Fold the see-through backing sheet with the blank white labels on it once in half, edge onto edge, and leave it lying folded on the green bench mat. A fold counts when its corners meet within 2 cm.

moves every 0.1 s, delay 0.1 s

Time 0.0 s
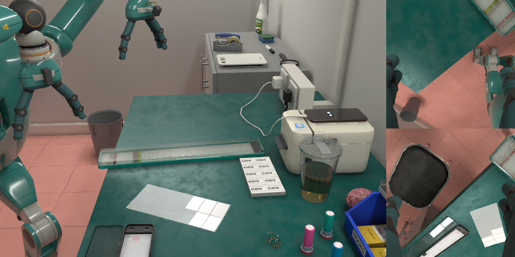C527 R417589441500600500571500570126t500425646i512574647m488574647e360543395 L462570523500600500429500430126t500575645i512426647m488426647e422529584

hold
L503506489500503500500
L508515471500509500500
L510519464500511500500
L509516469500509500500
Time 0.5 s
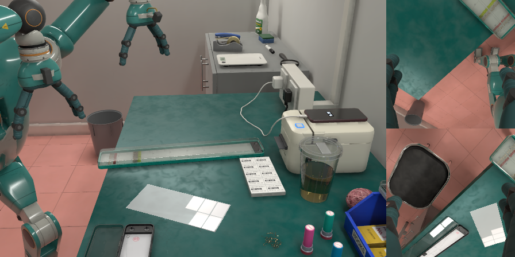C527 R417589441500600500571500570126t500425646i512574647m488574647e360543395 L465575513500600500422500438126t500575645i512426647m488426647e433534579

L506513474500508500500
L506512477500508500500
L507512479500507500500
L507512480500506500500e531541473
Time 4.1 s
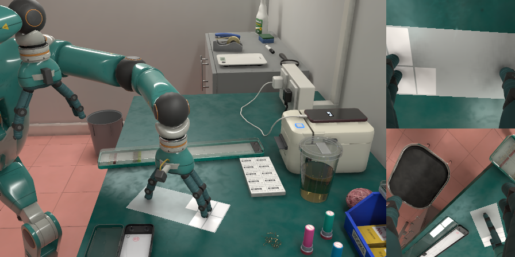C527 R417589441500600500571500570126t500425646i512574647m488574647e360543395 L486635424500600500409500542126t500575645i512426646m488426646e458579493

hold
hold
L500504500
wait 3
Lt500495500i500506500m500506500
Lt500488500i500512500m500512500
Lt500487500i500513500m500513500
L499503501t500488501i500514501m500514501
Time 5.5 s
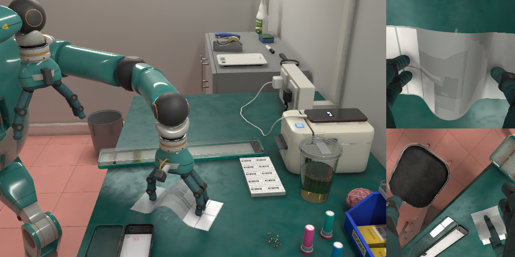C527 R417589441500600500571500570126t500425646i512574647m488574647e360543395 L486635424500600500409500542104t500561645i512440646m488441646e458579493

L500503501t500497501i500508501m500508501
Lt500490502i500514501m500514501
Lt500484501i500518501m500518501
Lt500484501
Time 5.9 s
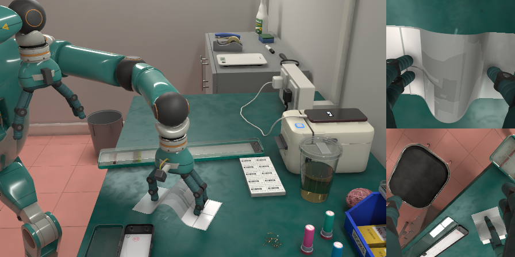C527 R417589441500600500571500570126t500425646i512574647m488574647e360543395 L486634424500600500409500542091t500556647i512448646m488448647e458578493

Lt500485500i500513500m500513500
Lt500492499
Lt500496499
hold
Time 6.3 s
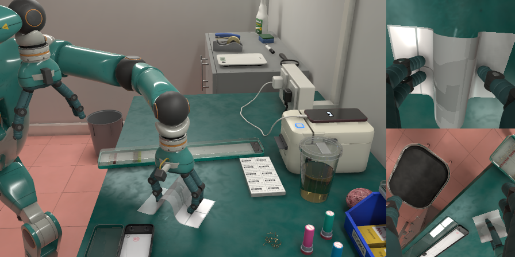C527 R417589441500600500571500570126t500425646i512574647m488574647e360543395 L486634424500600500409500542065t500543646i512460647m488460647e458578493

L499503501t500498499i500506499m500506499
Li500505500m500506500
Lt500499500
L499504501i500504500
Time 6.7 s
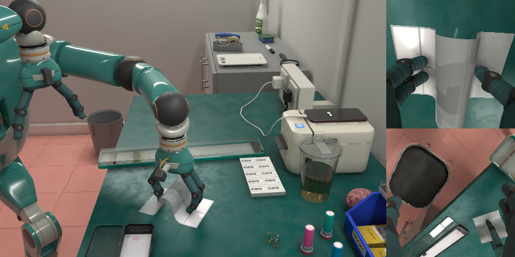C527 R417589441500600500571500570126t500425646i512574647m488574647e360543395 L487634424500600499409501542059t500541646i512465646m488463647e458578493

L499504501
Li500503500
hold
L499503501
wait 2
L500501500t500499500i500502500m500504500
L499501501t500496500i500505500m500507500
L499499501t500492499i500507499m500509499
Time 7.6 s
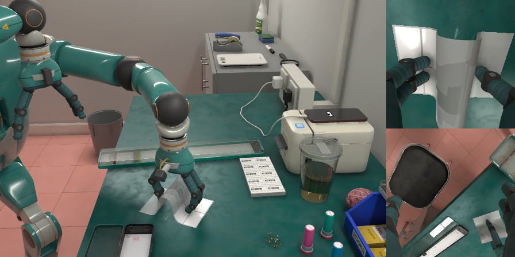C527 R417589441500600500571500570126t500425646i512574647m488574647e360543395 L486634424500600500409500542056t500540646i512467646m488465647e458578493

L499497501t500491499i500507499m500509499
L500494500t500491499i500507499m500509499
L500493500t500493499i500507499m500508499
L500493500t500493499i500507500m500507499
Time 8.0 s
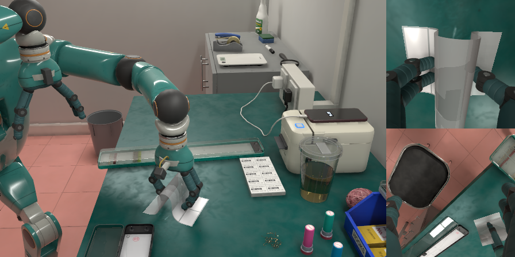C527 R417589441500600500571500570126t500425646i512574647m488574647e360543395 L486632424500600500409500542037t500529645i512475645m488476646e458577493

L500493500t500494499i500507500m500506499
L500493500t500495499i500506500m500505500
L500494500t500495499i500505499m500505499
L500495500t500496500i500505500m500505500
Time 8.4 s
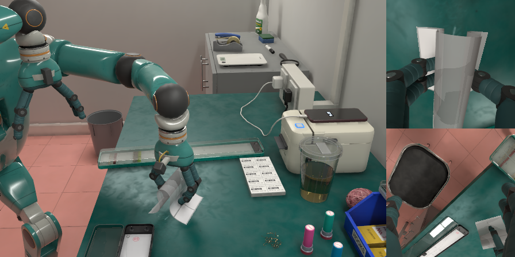C527 R417589441500600500571500570126t500425646i512574647m488574647e360543395 L486629424500600500409500542023t500523643i512483645m488482645e458576493

L500496500t500496500i500504500m500504500
L500496500t500497500i500504500m500504500
L500495500t500496499i500504499m500504499
L500495500t500496499i500504499m500504499
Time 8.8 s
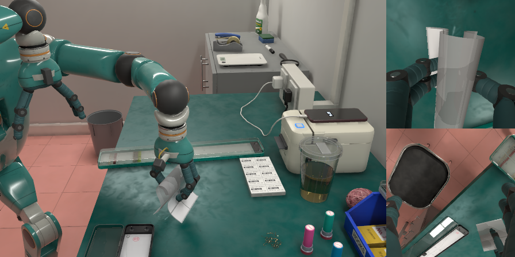C527 R417589441500600500571500570126t500425646i512574647m488574647e360543395 L486627424500600500409500542014t500519643i512487645m488487645e458575493

L500495500m500504500
L500494500t500498500i500503500
L500494500t500498500m500502500
L500496500t500498500i500502500m500502500
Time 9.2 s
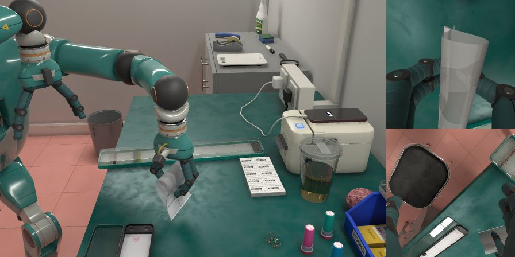C527 R417589441500600500571500570126t500425646i512574647m488574647e360543395 L486625424500600500409500542007t500515643i512491644m488491644e458574493

L500497500t500497500i500502500m500503500
L500498500i500502500
L499498500t500498500i500503500m500503500
L494499503t500498500i500503500
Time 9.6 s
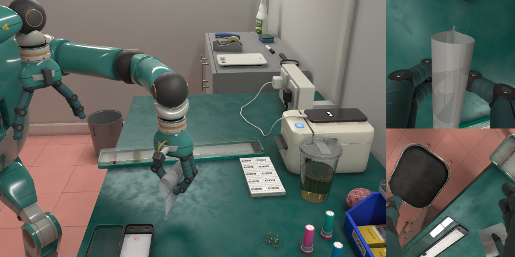C527 R417589441500600500571500570126t500425646i512574647m488574647e360543395 L486624424500600500409500542002t500513643i512493644m488493645e458573493

L488500506t500498500i500503500m500502500
L485501507t500497500m500502500
L485500507t500498500i500502500m500502500
L485500507t500500501i500501500m500501500
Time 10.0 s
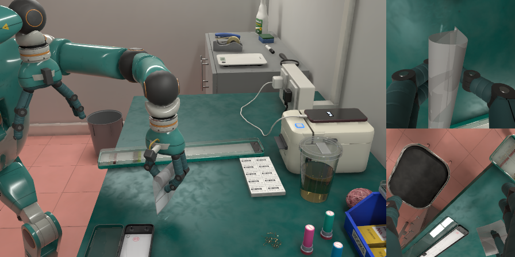C527 R417589441500600500571500570126t500425646i512574647m488574647e360543395 L480624427500600500409500542000t500511643i512495645m488495645e460574499

L485500507t500501501i500500501
L485500507t500502501m500500501
L486500507i500499501m500499501
L491500504
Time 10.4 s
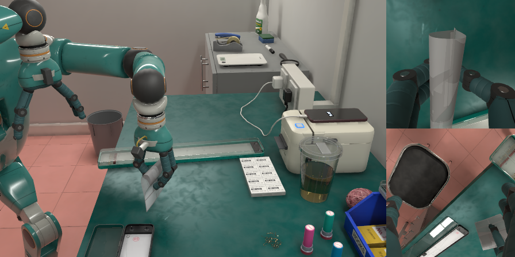C527 R417589441500600500571500570126t500425646i512574647m488574647e360543395 L473624430500600500409500542001t500513644i512495646m488495646e462575504

Lt500501501
hold
hold
hold
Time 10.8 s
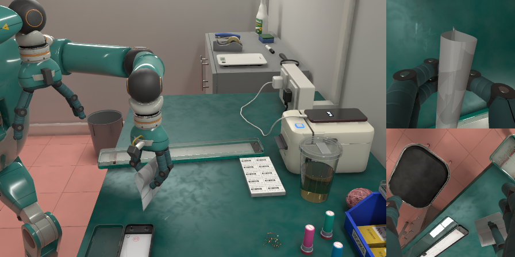C527 R417589441500600500571500570126t500425646i512574647m488574647e360543395 L473624430500600500409500542002t500514645i512494646m488495646e462575504

L502503499i500499501m500499501
L504507498t500501500i500496501m500496501
L506507497500501499500i500493500m500493500
L509505496499501498500i500493500m500493500
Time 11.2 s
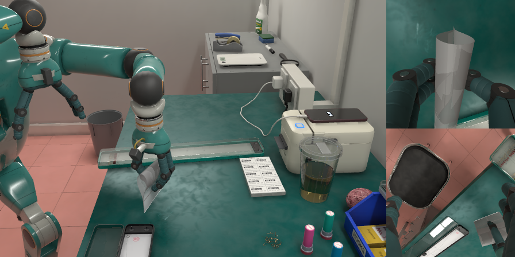C527 R417589441500600500571500570126t500425646i512574647m488574647e360543395 L474626429500600500409500542006t500514645i512491647m488491646e462576503

L510504495498500497500
L509505496499500496500
L509506496499500496500
L509506495498500497500
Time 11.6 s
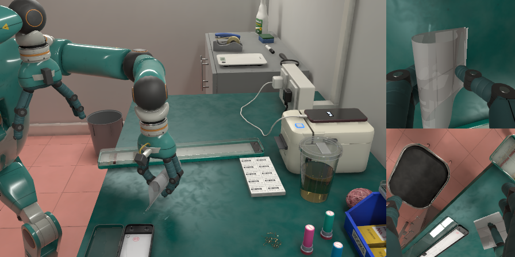C527 R417589441500600500571500570126t500425646i512574647m488574647e360543395 L479628427505600498410506542011t500514645i512486647m488487646e462576502

L509506496498500497500
L509506496499500497500
L508507497499500497500
L507507497498500497500
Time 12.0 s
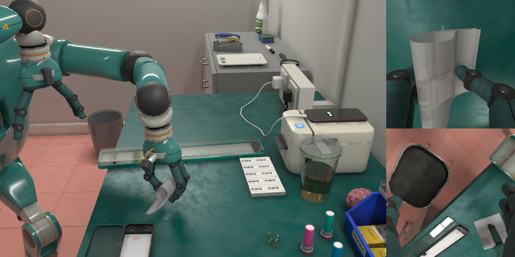C527 R417589441500600500571500570126t500425646i512574647m488574647e360543395 L483631426509599496410510542011t500514645i512486647m488486646e461577501

L506506497498500497500
L506505498499500497500
L503504499499500498500
hold
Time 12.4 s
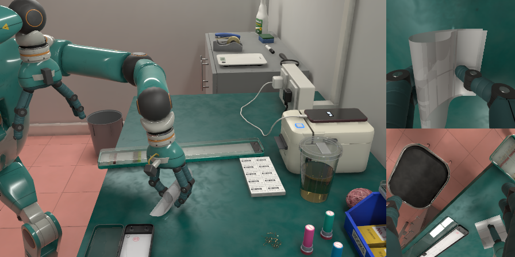C527 R417589441500600500571500570126t500425646i512574647m488574647e360543395 L485633425513599494410514542011t500514645i512486647m488486646e461578501

L500500500
hold
L501500499500500499500t500505500i500496500m500496500
L502500499499500496500
L503501498498500494500i500496500m500496500
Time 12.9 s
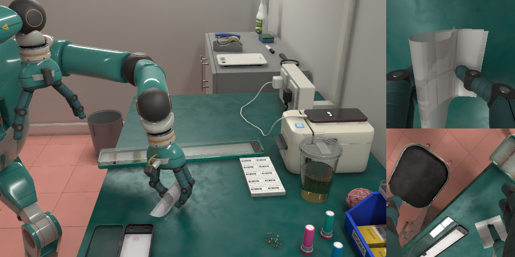C527 R417589441500600500571500570126t500425646i512574647m488574647e360543395 L485633424514599493411516542015t500517645i512485647m488485646e461578502

L503502499497499493500
L503502499497499494500
L502502499498500497500
L501503500499500498500
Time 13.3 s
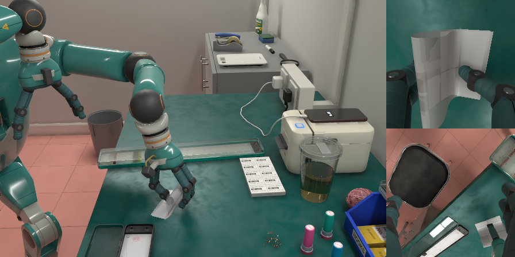C527 R417589441500600500571500570126t500425646i512574647m488574647e360543395 L486633424523597489412526540020t500519645i512482647m488482646e462579504

L499502501497500493500t500500501
L498501502495500488500
L497501502494500486500t500501501
L498502502494500486500
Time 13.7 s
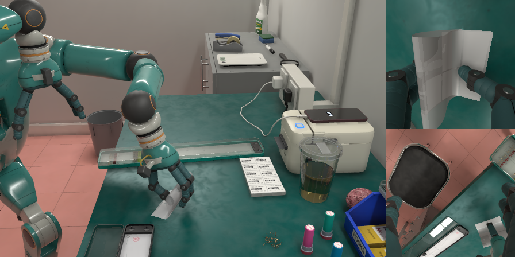C527 R417589441500600500571500570126t500425646i512574647m488574647e360543395 L486633424537591483417541538019t500518645i512482647m488482646e464579509

L499502501496500491500
Lt500502501
hold
hold
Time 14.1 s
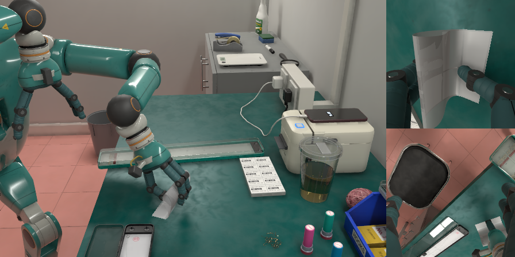C527 R417589441500600500571500570126t500425646i512574647m488574647e360543395 L485632424544587479421549537019t500518645i512482647m488482646e464579511

Li500496500m500495500
Li500493502m500493502
Lm500493502
Li500493501m500493501
Li500493501m500493501
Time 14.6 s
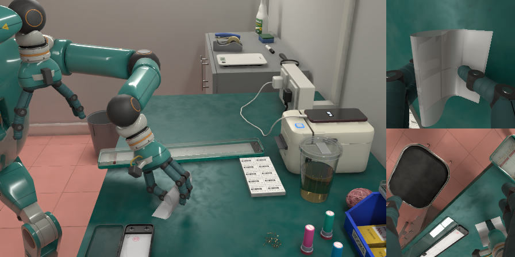C527 R417589441500600500571500570126t500425646i512574647m488574647e360543395 L485632424544587479421549537025t500518645i512476648m488475648e464579511

Li500493501m500493501
Li500493501m500493501
Li500493501m500493501
Li500493501m500493501
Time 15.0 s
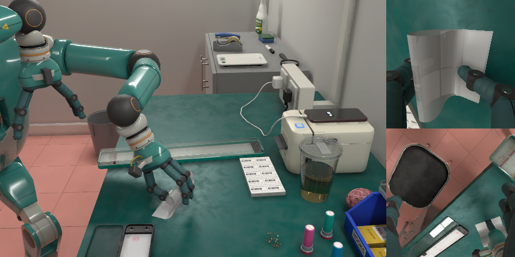C527 R417589441500600500571500570126t500425646i512574647m488574647e360543395 L485632424544587479421549537034t500518645i512468649m488467649e464579511

Li500493500m500493500
Li500493500m500493500
Li500493500m500493500
Li500493500m500493500
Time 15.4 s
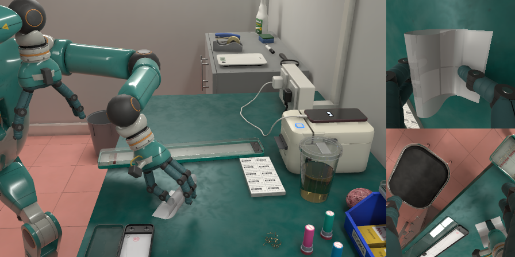C527 R417589441500600500571500570126t500425646i512574647m488574647e360543395 L485632424544587479421549537042t500518645i512459650m488459650e464579511

Li500493500m500493500
Li500493500m500493500
Li500493499m500493499
Li500493499m500493499
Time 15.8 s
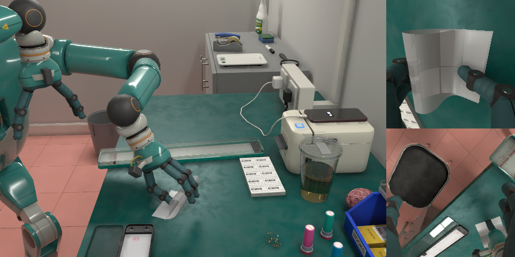C527 R417589441500600500571500570126t500425646i512574647m488574647e360543395 L485632424544587479421549537050t500518645i512451650m488451650e464579511

Li500493499m500493499
Li500493499m500493499
Li500493499m500493499
Li500493499m500493499
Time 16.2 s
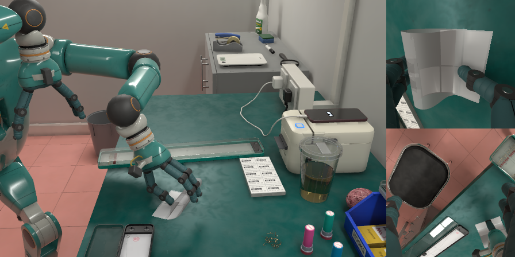C527 R417589441500600500571500570126t500425646i512574647m488574647e360543395 L485632424544587479421549537058t500518645i512443649m488443649e464579511

Li500493498m500493498
Li500493498m500493498
Li500493498m500493498
Lm500496499
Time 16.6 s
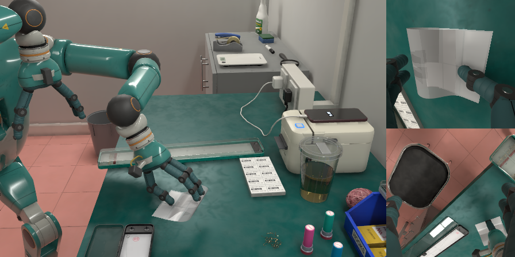C527 R417589441500600500571500570126t500425646i512574647m488574647e360543395 L485632424544587479421549537066t500518645i512435647m488435647e464579511

Li500496499m500497499
Lm500498500
Li500498500m500498500
Li500503501m500504501
Li500507502m500507502
Li500507502m500507502
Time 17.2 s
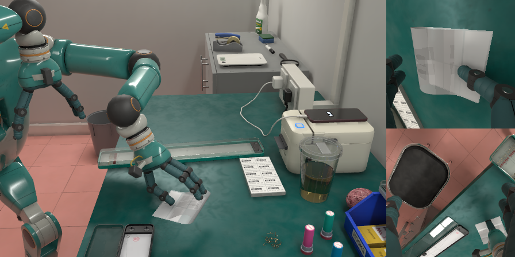C527 R417589441500600500571500570126t500425646i512574647m488574647e360543395 L485632424544587479421549537066t500518645i512434647m488435647e464579511

Li500507502m500507502
Li500506501m500506501
hold
Li500503500m500503500
Li500503500m500503500
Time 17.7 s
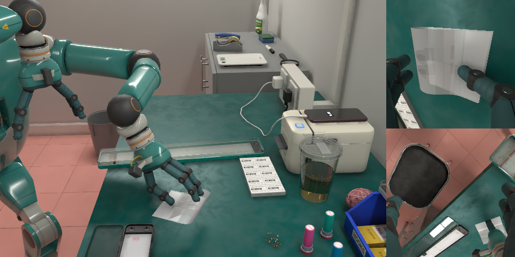C527 R417589441500600500571500570126t500425646i512574647m488574647e360543395 L485632424544587479421549537058t500518645i512442648m488443648e464579511

Li500503500m500503500
Li500503500m500503500
Li500503500m500503500
Li500503500m500503500
Li500503500
Li500503500m500502500
Lm500502500
Li500502500
Li500502500m500502500
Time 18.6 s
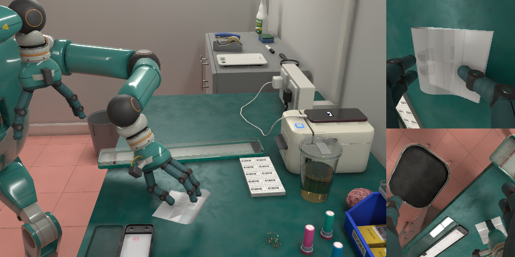C527 R417589441500600500571500570126t500425646i512574647m488574647e360543395 L485632424544587479421549537052t500518645i512449648m488448648e464579511

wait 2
L502504500502500502500i500502499m500502499
L504504498503500505500
L506504497504500508500t500503501
L507504497505500510500i500502499m500502499
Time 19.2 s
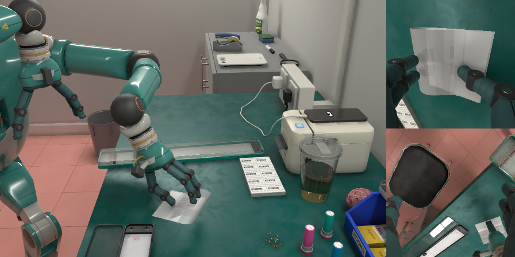C527 R417589441500600500571500570126t500425646i512574647m488574647e360543395 L487633423538591483418542538050t500517645i512451647m488450647e463579509

L507504498505500512500i500503499m500503499
L506505498506500513500
L505505498507500514500m500502500
L504505499506500513500
